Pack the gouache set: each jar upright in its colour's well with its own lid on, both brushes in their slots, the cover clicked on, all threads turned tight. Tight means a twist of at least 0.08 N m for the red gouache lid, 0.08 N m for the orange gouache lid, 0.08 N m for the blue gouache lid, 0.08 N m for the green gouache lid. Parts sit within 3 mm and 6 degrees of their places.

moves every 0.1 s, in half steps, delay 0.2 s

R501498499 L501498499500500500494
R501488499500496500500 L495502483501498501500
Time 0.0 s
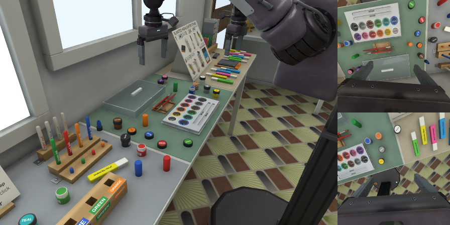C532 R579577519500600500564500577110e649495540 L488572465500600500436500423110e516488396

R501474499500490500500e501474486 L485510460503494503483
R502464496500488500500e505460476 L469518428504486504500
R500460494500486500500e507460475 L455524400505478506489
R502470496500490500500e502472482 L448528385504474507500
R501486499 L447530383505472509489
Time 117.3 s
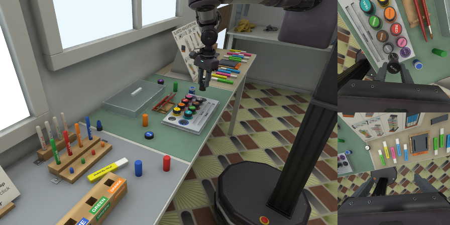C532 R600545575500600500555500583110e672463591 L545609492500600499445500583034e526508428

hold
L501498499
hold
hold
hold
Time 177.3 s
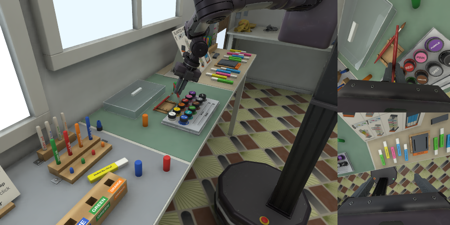C532 R599545575500600500555500583110e672463591 L514613478467594493592534521008e529514417

L541498476510398491500e495472515
L541498479512400492500e503490492
L539500478513400493500e511504468
L539500478514398498500e518508451
L539500478514398501500e522502442
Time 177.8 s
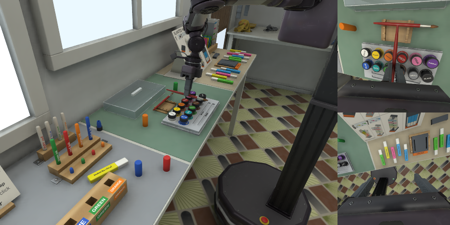C532 R600545575500600500555500583110e672463591 L525612472492598481536521591008e527509422

L542502478514400503500
L546502477514400506500
L548504475512402508500
L538510479508416509500
L522520488507436507500
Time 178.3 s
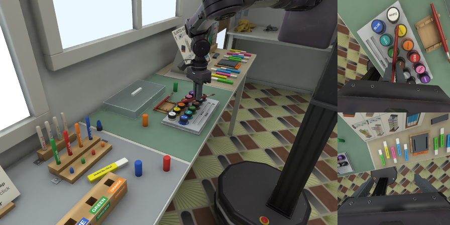C532 R600545575500600500555500583110e672463591 L536613466504600494444507583008e535510405

L510518496504460504500
L504508499
hold
hold
hold
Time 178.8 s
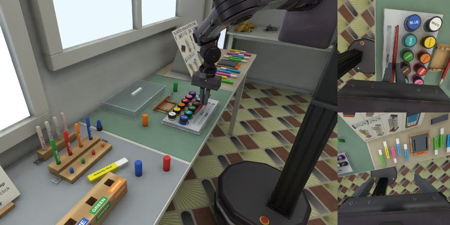C532 R599545575500600500555500583110e672463591 L541617463500600500411500545008e540511398

hold
L501522499
L500544497
L501546499
L503534500500498500510
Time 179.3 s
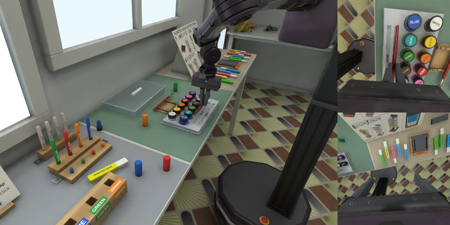C532 R600545575500600500555500583110e672463591 L541619462500600500411500545008e539512398

L501518499500498500505
hold
hold
hold
L503498500
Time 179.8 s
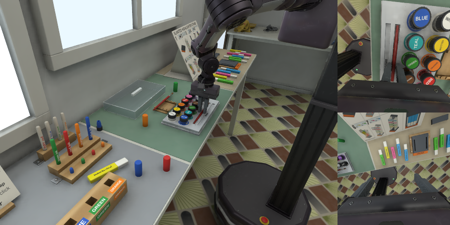C532 R599545575500600500555500583110e672463591 L541627462501600500410501544013e538514401

hold
hold
hold
hold
hold
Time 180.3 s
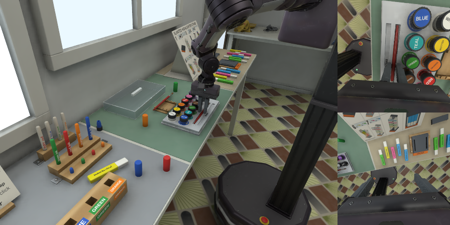C532 R599545575500600500555500583110e672463591 L541627462501600500410501544013e538514401

L501460499
L501426499
L503430500
L496452504499500501507
L455476528
L411494554500502500511
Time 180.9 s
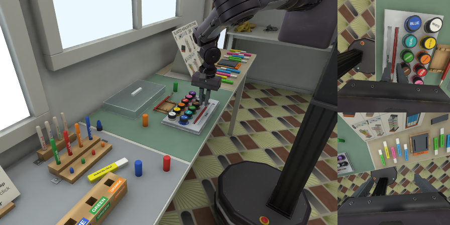C532 R600545575500600500555500583110e672463591 L541615462500600500410500544013e541511397

L389502569e451502577
L385504570e454500583
L387502566e461502585
L397504562e468506586
L423512546e477510573
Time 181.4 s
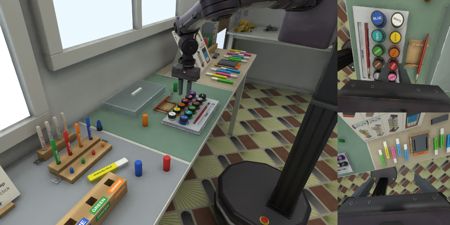C532 R599545575500600500555500583110e671463591 L518613476501600500411501545024e531511411

L452520528e486510553
L478514512
hold
hold
hold
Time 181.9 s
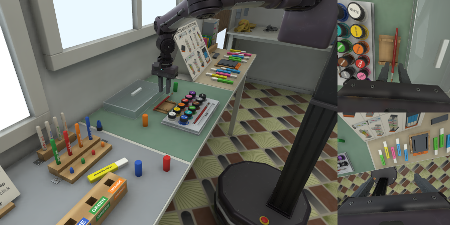C532 R599545575500600500555500583110e672463591 L499617487501600500411501545024e526513427

hold
hold
L501524499500502500500
L501548499
L501550499
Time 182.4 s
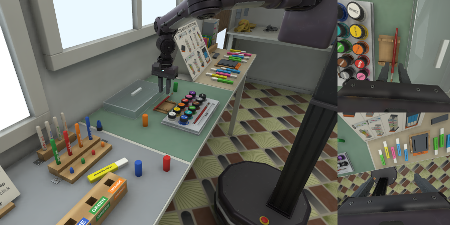C532 R600545575500600500555500583110e672463591 L499617487500600500411500545024e526513427

L501538499
L504520499
hold
hold
L501498499500500500476
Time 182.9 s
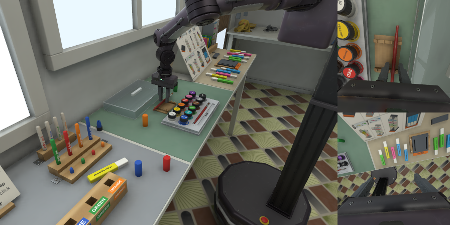C532 R599545575500600500555500583110e672463591 L499628487500600500411500546024e526518430

hold
hold
hold
hold
hold
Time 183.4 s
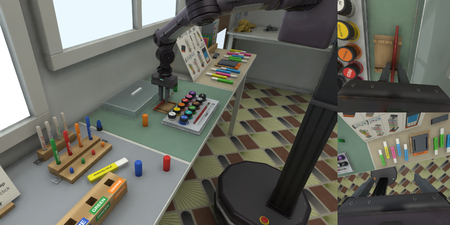C532 R599545575500600500555500583110e672463591 L499628487501600500411500546012e526518430

hold
hold
L503472500
L507446496
L530432483
L562434465
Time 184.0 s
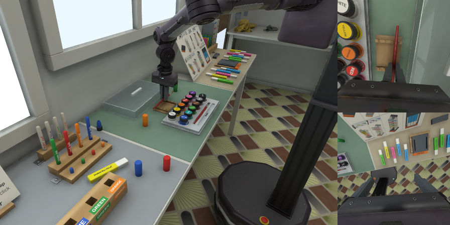C532 R599545575500600500555500583110e672463591 L499624487500600500411500546008e526517429

L589456449
L603480441e527488429
L609494438500498500500e531492436
L609498438
L609502438
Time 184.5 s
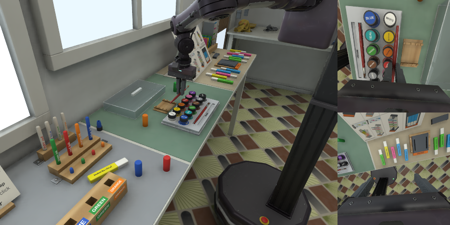C532 R600545574500600500555500583110e672463591 L520613474500600500411500546008e531511411

L602506442
L575516458
L545524475
L520516490
hold
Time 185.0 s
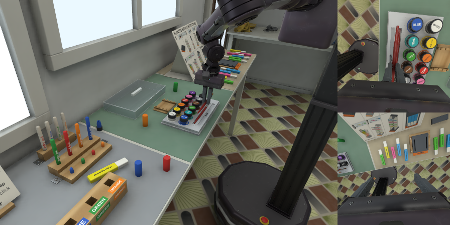C532 R600545574500600500555500583110e672463591 L545615460500600500411500545008e542511395

hold
hold
L501522501
L501546501
L501548501
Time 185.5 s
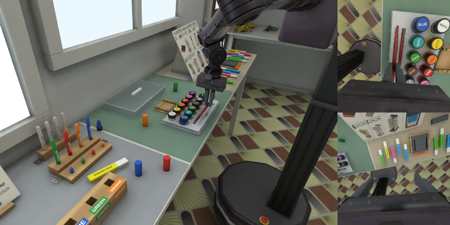C532 R599545575500600500555500583110e672463591 L546617460500600500411500545008e542511395

L501536501500500500510
L503518500500500500505
hold
hold
hold
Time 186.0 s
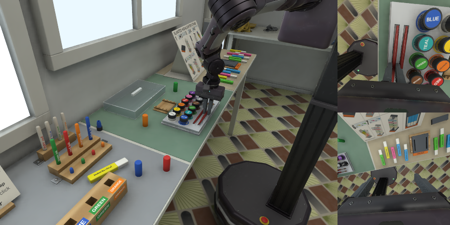C532 R599545575500600500555500583110e672463591 L546627460500600500411500545008e539514399

hold
hold
hold
hold
L501472501
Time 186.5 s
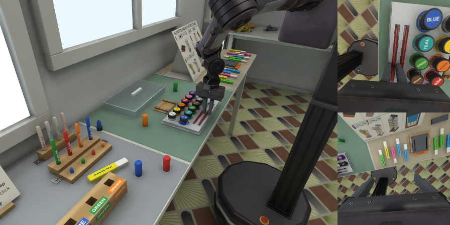C532 R599545575500600500555500583110e672463591 L546627460500600500411500545013e539514399

L497444503501500501506
L468432513
L434434525500500500513
L405456538e473492536
L389480548497498500515e458494555
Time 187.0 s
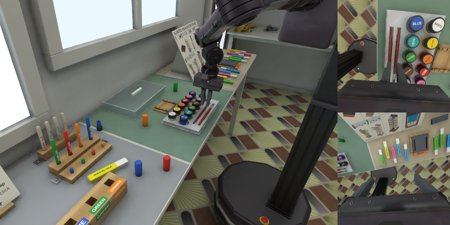C532 R600545574500600500555500583110e672463591 L541615462500600501411499545013e541512396

L383494550e456498567
L383498550e460502572
L383498547501498501500e463502578
L385498546
L383496547
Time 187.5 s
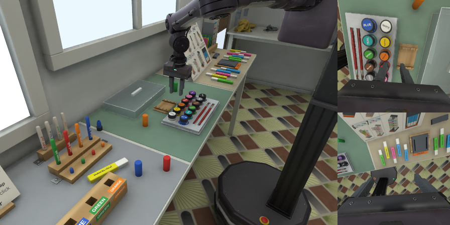C532 R599545575500600500555500583110e672463591 L509611475501600500410501544034e532510410

L386498547500500503503
L396500544
L408502538500498500500e489506616
L424508529
L442514523
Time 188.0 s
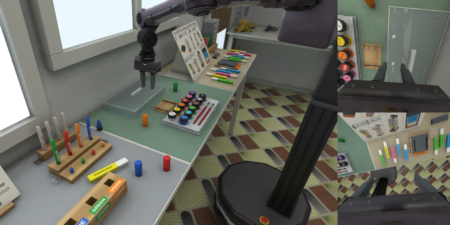C532 R599545575500600500555500583110e672463591 L478611488501600500410501543037e525512435

L467518511
L489510502
hold
hold
hold
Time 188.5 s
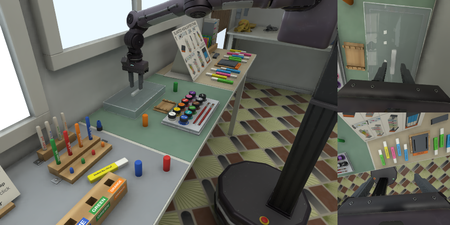C532 R600545575500600500555500583110e672463591 L466615492501600500410501543037e526517456

hold
hold
L506498497
L507498496
hold
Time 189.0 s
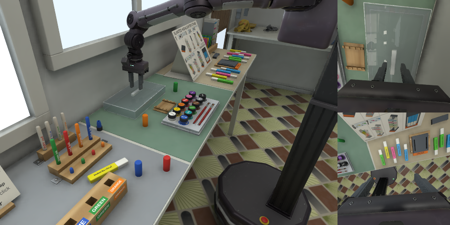C532 R599545575500600500555500583110e672463591 L466615492501600500410500543037e526517456

hold
hold
L506512500
L504526499
L504528499
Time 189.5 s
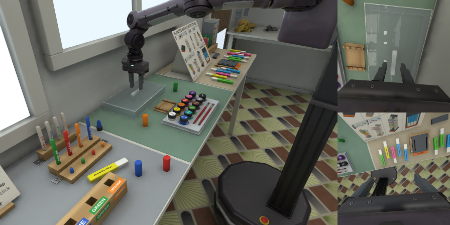C532 R600545575500600500555500583110e672463591 L467615492500600500410500543037e525516455

L504520499500500503500
L504510499
hold
hold
L506498497500500500470
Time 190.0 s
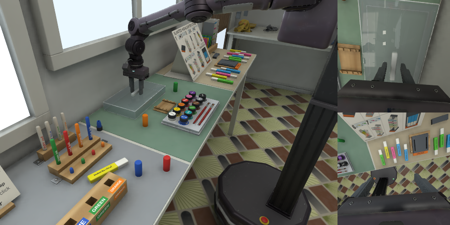C532 R600545575500600500555500583110e672463591 L467621492500600500410500543037e527520457

hold
hold
hold
hold
hold
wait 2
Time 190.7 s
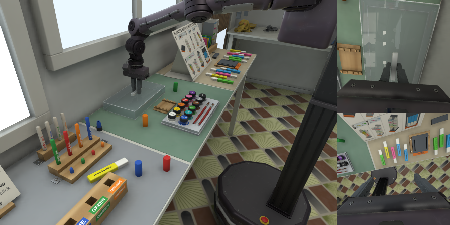C532 R600545575500600500555500583110e672463591 L467621492500600500410500543014e527520457

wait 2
L504474499
L507446496
L519420491
L540412482
L568434473
